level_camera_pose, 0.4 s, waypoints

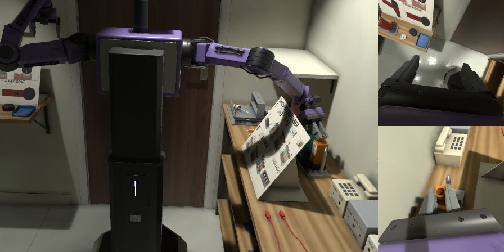R 587 672 1444, 34 62 -71, -90 0 -43, 22. L -632 378 1788, -15 90 41, 98 7 21, 94. Base. Camera 828, 2 41 91, 100 -5 0
R647668611534562429410500457022 L342595697485590541598507521094 B500500500

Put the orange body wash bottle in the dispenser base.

R647673611534562429410500456000
